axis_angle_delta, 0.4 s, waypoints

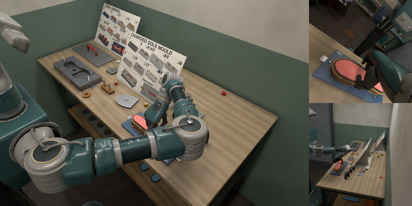R 466 -116 76, -1 -4 -100, -100 1 1, 22, tips 16 21 106, 17 73 107, 6 43 74, -10 40 66, -21 39 59. Base. Camera 46 -519 772, 52 52 -68, 70 -71 -1

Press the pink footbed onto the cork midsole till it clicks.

position: -0.1 -0.8 -0.7; gripper: 1.2; thumb: 0.1 0.8 -0.1; index: 0.1 -0.8 -0.2; middle: 0.0 0.0 -0.3; ring: 0.0 0.0 -0.2; little: 0.0 0.1 -0.2
base: 0.0 0.0 0.0
